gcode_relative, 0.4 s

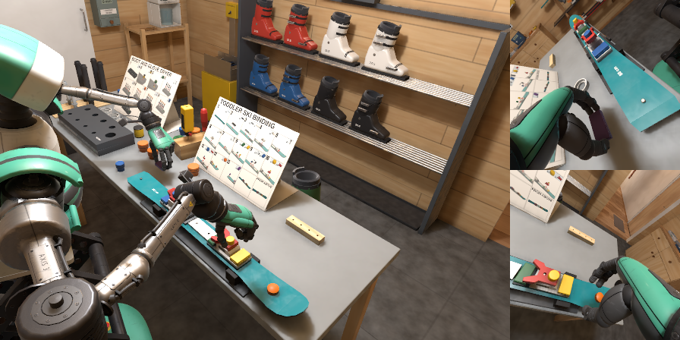R 431 -297 177, 1 1 -100, 100 1 1, 41, tips 15 19 124, 24 74 126, 6 75 125, -10 41 66, -21 39 59. L 421 288 70, 0 1 -100, -23 97 1, 51, tips 15 -13 124, 23 -79 125, 6 -79 125, -10 -41 56, -22 -41 51. Base. Camera 121 -866 817, 45 71 -55, 86 -50 5

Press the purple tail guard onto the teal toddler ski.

T1 G91 G1 X0.0 Y0.0 Z0.0 A0.0 B0.0 C0.0 S40.8
T2 G91 G1 X0.8 Y8.3 Z2.4 A0.1 B0.0 C-16.1 S35.7
T2 M100 (ring) 0.4 -1.7 -0.4
